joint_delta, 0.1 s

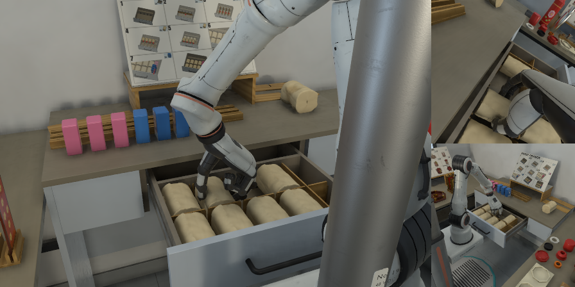R joints -20 8 126 -47 61 117, 497 72 57, 12 24 -96, 0 -97 -24, 62, tips 21 22 177, 34 105 178, 9 106 178, -14 57 90, -30 56 80. Torso joints 390. Base. Camera -231 335 583, 85 -30 -44, -34 -94 -1

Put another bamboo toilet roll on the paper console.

R500498500500502498483t500505500i499497500m499496500r500501496l501501497 B500500500
